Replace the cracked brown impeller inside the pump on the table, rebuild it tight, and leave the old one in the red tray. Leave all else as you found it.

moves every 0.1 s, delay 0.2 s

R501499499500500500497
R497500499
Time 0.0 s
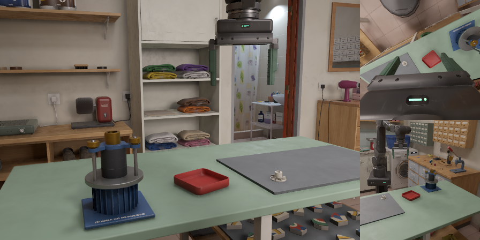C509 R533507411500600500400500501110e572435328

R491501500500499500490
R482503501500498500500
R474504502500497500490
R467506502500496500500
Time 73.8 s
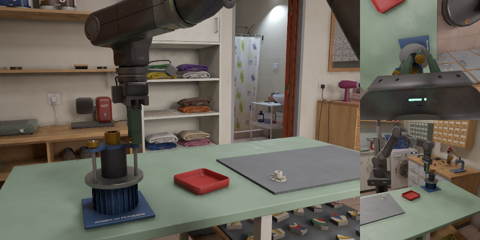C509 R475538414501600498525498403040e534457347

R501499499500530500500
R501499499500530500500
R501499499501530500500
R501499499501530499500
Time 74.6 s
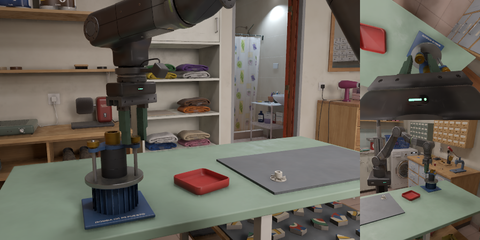C509 R474538415500600499433499425040e534457347

R501499499500530500500
R501499499500530500500
R501499499501524500500
R501499499501512500500
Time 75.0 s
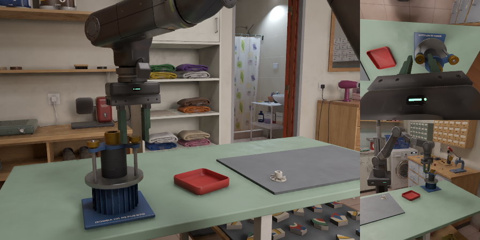C509 R475538415500600499407500463040e534457347

hold
hold
R501499500
hold
hold
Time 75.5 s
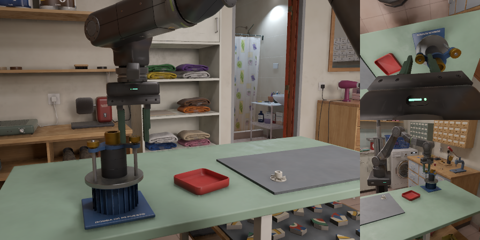C509 R475538415500600500404500474040e534456347

hold
R501499499500500500496
hold
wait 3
R501499499500500500496
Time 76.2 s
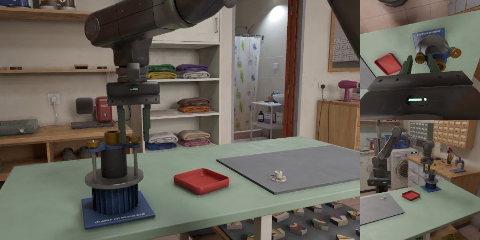C509 R475538415500600499404500474038e534456347

hold
R501499499500500500496
hold
R501499499500500500496
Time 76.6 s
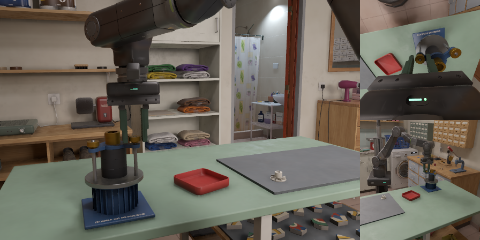C509 R475538415500600499404500474028e534457347

hold
R501499499500500500496
hold
hold
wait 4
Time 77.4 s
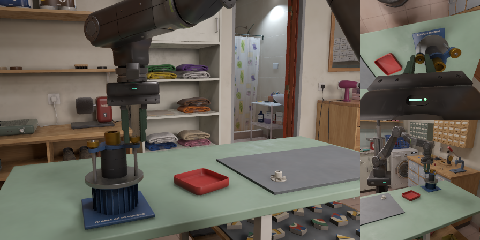C509 R475538415500600499404500474025e534457347

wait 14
R501499499500492500500
R501499499500477501500
R501499499500465501500
R501499499500462501500
R501499499500462500500
